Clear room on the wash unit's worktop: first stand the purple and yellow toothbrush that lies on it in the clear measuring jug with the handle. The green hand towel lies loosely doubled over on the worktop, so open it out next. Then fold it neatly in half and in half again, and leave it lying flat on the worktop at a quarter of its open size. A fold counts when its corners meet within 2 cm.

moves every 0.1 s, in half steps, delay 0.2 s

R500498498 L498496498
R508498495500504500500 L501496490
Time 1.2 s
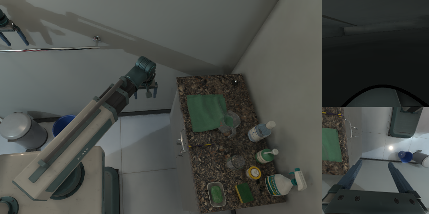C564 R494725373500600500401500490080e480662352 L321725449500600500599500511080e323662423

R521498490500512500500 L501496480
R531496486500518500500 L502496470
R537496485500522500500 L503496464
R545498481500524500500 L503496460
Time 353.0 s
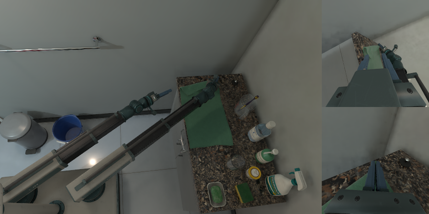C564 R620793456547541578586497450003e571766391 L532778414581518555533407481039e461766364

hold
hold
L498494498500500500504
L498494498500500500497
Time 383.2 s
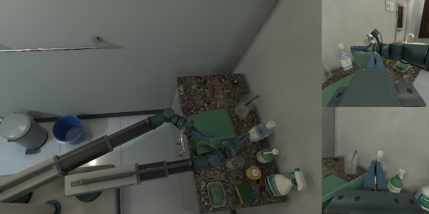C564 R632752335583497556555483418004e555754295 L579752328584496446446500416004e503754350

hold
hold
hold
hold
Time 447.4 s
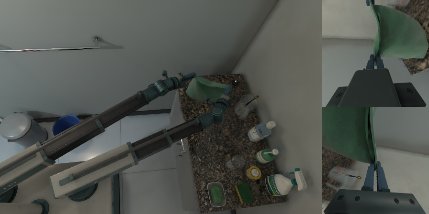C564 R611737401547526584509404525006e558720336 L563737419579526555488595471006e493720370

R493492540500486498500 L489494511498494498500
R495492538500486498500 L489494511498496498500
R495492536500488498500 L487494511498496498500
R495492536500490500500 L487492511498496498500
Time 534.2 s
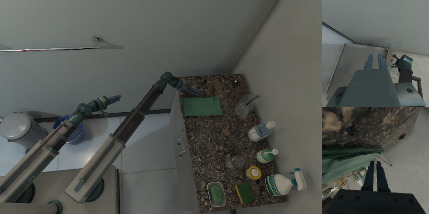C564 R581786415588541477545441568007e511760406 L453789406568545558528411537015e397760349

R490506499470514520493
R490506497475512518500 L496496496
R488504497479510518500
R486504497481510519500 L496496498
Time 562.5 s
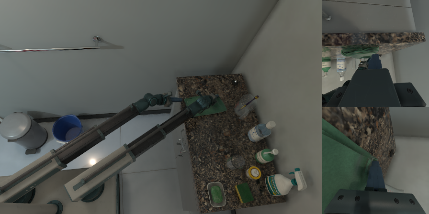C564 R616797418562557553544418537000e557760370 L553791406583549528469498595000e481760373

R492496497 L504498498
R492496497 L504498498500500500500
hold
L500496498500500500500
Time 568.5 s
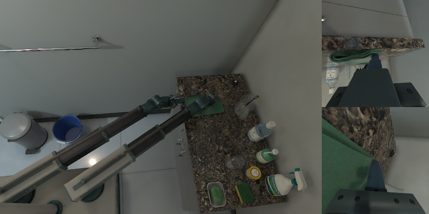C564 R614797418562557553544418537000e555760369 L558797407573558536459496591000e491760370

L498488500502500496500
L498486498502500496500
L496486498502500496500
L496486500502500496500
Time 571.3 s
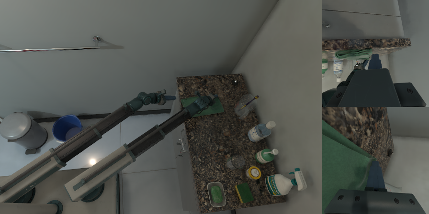C564 R614795418565554554541416534000e553760369 L543792410581550532465498594000e473760374

R494472494514502497506 L506484502500502494500
R489472491518500501509 L506484502500504494500
R477472482527498510500 L508486503502504494500
R466472473535496519505 L508484503502504494500
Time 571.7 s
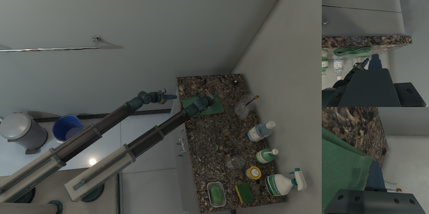C564 R614790417567546558539411526000e551760366 L545790411583547531466498594000e473760376

R455474463538492527500 L508484503500504494500
R447476456540490535508 L508484503500502494500
R445478452541488541500 L508484501500502494500
R445478454537484545506 L508484501500504494500
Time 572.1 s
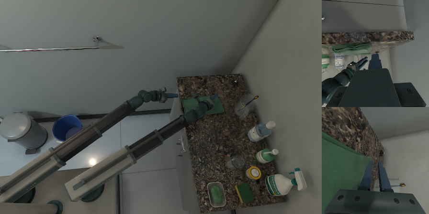C564 R607785412560539570550414506016e548760355 L546788413585544528469498595000e473760378

R449482456531484544500 L508484503502504494500
R453484456525484544506 L508484503502504494500
R455486457521482544500 L508484503500504494500
R455488457517482543505 L506486504500502494500
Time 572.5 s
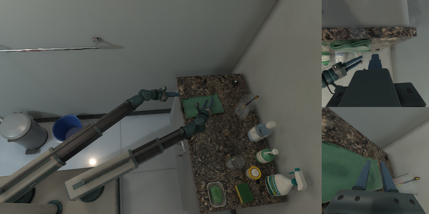C564 R595782402540534585576435490030e548760337 L549786413588540527471499596000e474760380

R455490459513482543500 L506486502500502496500
R457490461509480543504 L506486502500502496500
R461492461505480540500 L506486502500502496500
R465494463501482536504 L504486502500502496500
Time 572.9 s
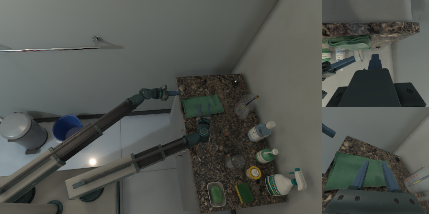C564 R586780393517531593593465495041e551760325 L551783414590536525473500596000e475760382

R466494467500484532500 L504486502500502496500
R470494474498486528500 L502488502500502496500
R481494485499492516500 L500492500
hold
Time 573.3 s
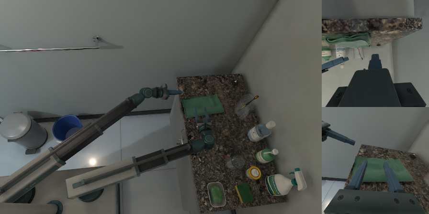C564 R578780385496531595599492507049e556760318 L552781415591533524475500597000e475760383

hold
hold
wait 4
R498500500 L498500498
R498514500e504518500 L498514498e502518502
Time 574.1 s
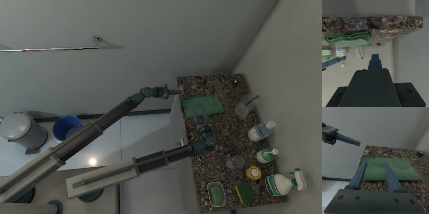C564 R576780383490530595599500510049e557760316 L552781415592532523475501597000e476760384

R498530498e504534500 L498530500e502534502
R498540498e504542500 L500540500e504542502
R498538498e504544500 L500540500e502544502
R498528500e504534500 L498530498e502534500
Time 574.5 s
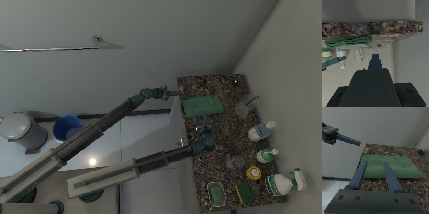C564 R576785383490531595599500510049e557764316 L552786415592532523475501597000e476764384

R498512500 L498512498
hold
R498494498
hold
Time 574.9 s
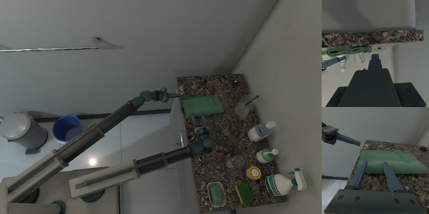C564 R575791384490531595599500510049e557771316 L552792415592533523475501597000e476771384

hold
R499496508
R499496518
R498496524
R498494524
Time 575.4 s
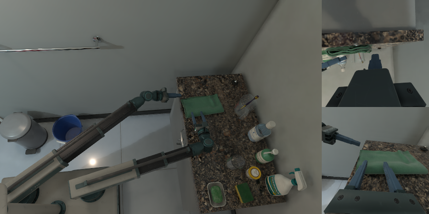C564 R576791385490531595599500510049e557771317 L552792415592533523475501597000e476771384

R498494526
R498496526
R498496524
R499494520
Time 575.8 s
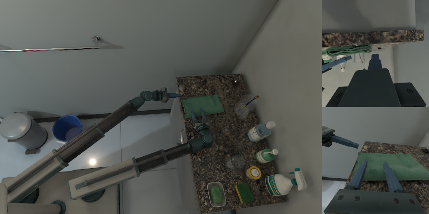C564 R576791391490531595599500510049e558771322 L552792415592533523475501597000e476771384

R499496514
R497500510498500500500
R498508506494500500500
R498516502492500499500
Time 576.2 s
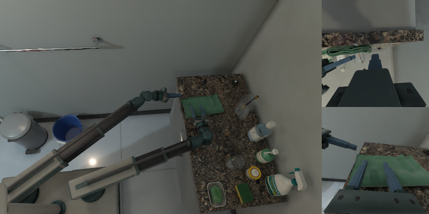C564 R576791395490531594599500510049e558771326 L552792415592533523475501597000e476771384

R498518502490500499500
R498516500490500499500
R498508498492500497497
R498500498496500498490
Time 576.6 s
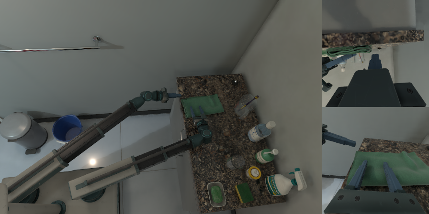C564 R575796396490537592599500511049e558772328 L552792415592532523475501597000e476772384

R498496500498500500490
R496496498498500500490
R494496496
R492496495500500500508
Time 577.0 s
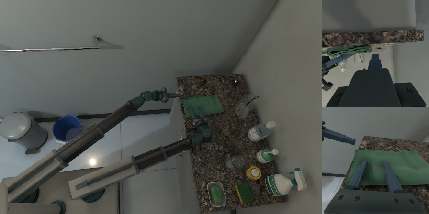C564 R575797396491539592599500510047e558772329 L552792415592532523475501597000e476772384

R490496495
R486496495
R484496493
R484496493
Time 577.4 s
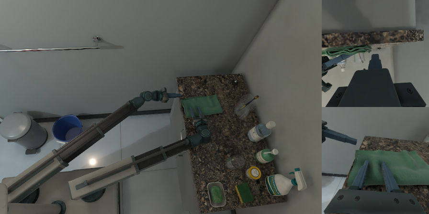C564 R574797395491539592599500510039e557772328 L552792415592532523475501597000e476772384

R485496491
R483496491
R484496493
R486498493
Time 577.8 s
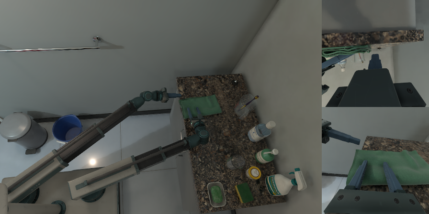C564 R571796394491539592599500510048e554772327 L552792415592532523475501597000e476772384

hold
hold
R498496498
hold
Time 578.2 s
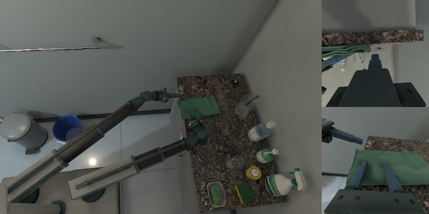C564 R569796393491539592599500510048e551772326 L552792415592532523475501597000e476772384

hold
R498492498 L502496500
R498486498504500500500 L506496500
R498482498506500500500 L508496501502502500500
R498480498508500501497 L508498501
R498478498508500501500 L508498501500502500500
R498478498508500501500 L508496499
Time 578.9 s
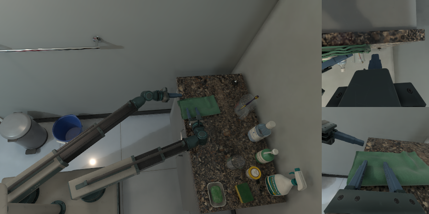C564 R569795393490537592599500510048e551771326 L554792416592533523476500597000e477771384

R498480498506498500500 L510496501
R496482496506498500500 L510498501500500502500
R496488494 L508498501
R495492490500500500496 L508498501
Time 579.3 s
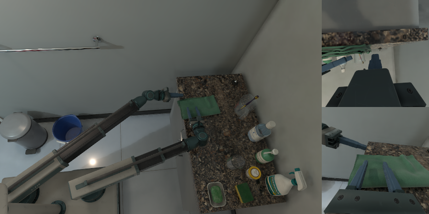C564 R569792393490531594599500511045e552772324 L556792416592533522477500597000e479772385

R493494479500498500500 L508498501500502502500
R492494469500496500496 L506500498
R491494461500494500500 L504500498498500504500
R489494457500492500496 L502502498
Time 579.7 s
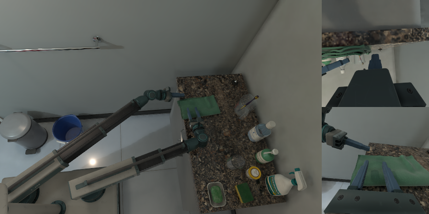C564 R568791391489530595599500512041e551772322 L558793416592534521477500597000e481772386

R491496459500492500500 L502506498500500504500
R493496461500494500500 L502510498500500506500
R492496469500494500500 L502512498499500508500
R492496475498496500497 L500510498497500508500
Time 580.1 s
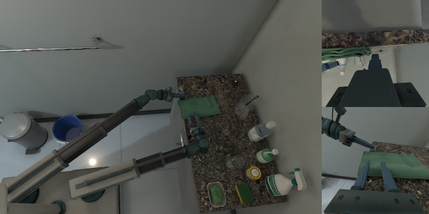C564 R566791382484530594599500517033e552771315 L559795416591537521477500597000e483771387

R495504484494498500507 L500508498498500506500
R497510490492498497500 L500504498500500506500
R498510496492498497500 L500502498
R498510498494500498500
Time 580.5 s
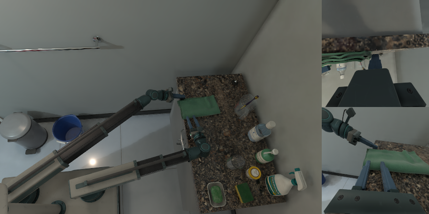C564 R565792377481531593598500520030e552772311 L560798416589542520477500597000e485772387

R498510500494500500500
R498508500494500500500
R498506500494500498500
R498504500494500498500
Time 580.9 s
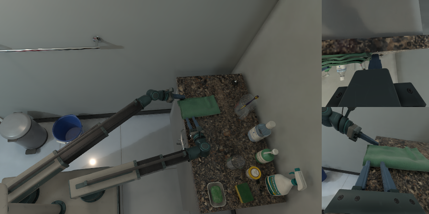C564 R565795376481536591598500520030e552772312 L560799416588543520477500597000e485772387

R498502500 L500496498
R498502500496500500500
hold
hold
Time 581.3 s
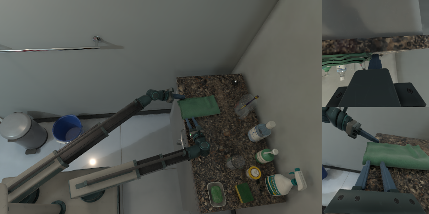C564 R565797377481540590598500520030e552772313 L560799416588543520477500597000e485772387

hold
hold
hold
L498494500
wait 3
R498494500
R498494502
R498494504
R498496504
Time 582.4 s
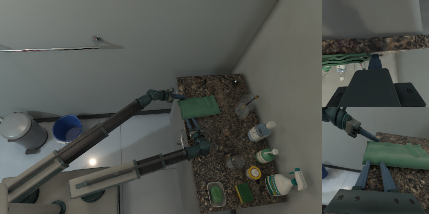C564 R565798377481541589598500520030e552772313 L560799416588543520477500597000e486772387

R498496502
R498494502
R498494504
R498494506
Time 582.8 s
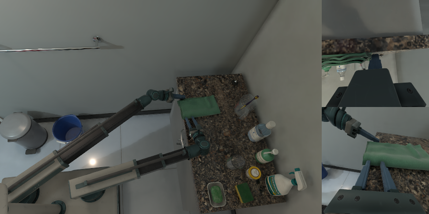C564 R565798378481541589598500520030e552772314 L560799416588543520477500597000e486772387

R498494504
R496492504
R496490504502500500500
R498490504
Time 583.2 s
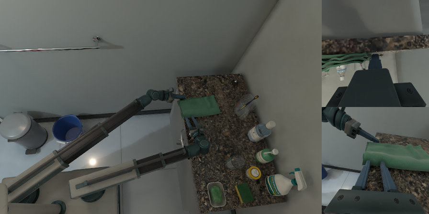C564 R565798379481541589598500520030e552772315 L560799416588543520477500597000e486772387

R498490504
R498490504502500500500
R498490502
R498492502
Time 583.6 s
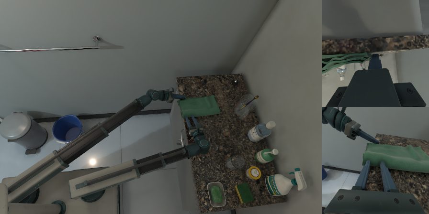C564 R564797380481539590598500520030e552772315 L560799416588543520477500597000e486772387

hold
hold
hold
R496490500502500500500
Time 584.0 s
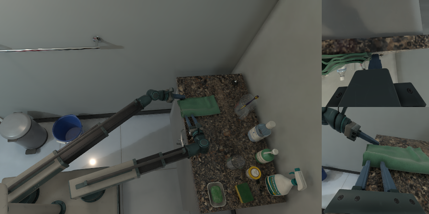C564 R564796380481539590598500520030e552772316 L560799416588543520477500597000e486772387

R496488502
R498488504504500500500
R498486504
R496486504504500500500
R496486506
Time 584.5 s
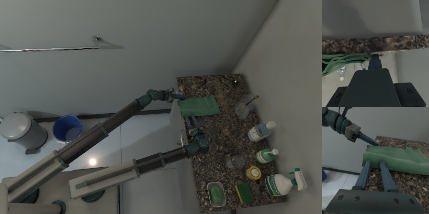C564 R564795381481537591598500520030e552772316 L560799416588543520477500597000e486772387

R498488506502500500500
R498488506502500500500
R497488508502500500500
R497490510502500500500
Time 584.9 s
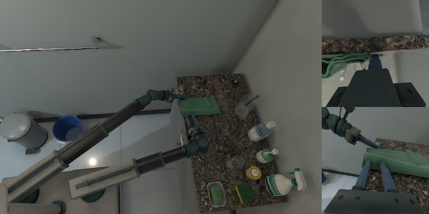C564 R564794382481534592598500520030e551772317 L560799416588543520477500597000e486772387

R497492510
R495494512
R495496514
R495498516498500500500
